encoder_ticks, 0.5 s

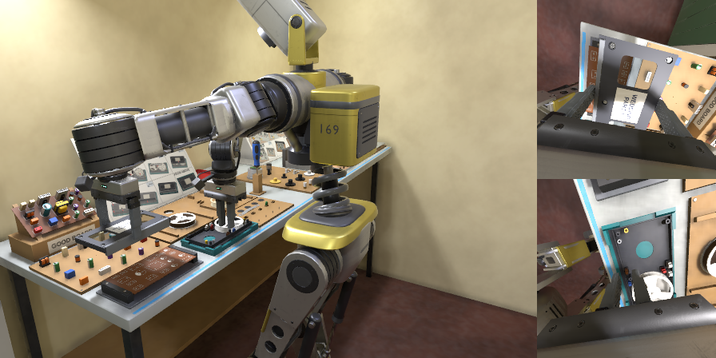R joints 87 -7 -113 108 -101 69 28, 237 81 861, 0 0 -100, 100 -1 0, 20. L joints 59 85 -70 124 82 -82 -51, 326 353 931, 0 0 -100, 100 0 0, 101. Torso joints 444. Base. Camera -421 881 1304, 52 -80 -30, -84 -54 -2
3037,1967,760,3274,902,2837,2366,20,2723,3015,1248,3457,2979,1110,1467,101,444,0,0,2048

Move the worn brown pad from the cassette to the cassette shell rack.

3006,1959,728,3248,872,2816,2365,20,2723,3015,1249,3457,2979,1110,1467,95,444,0,0,2048
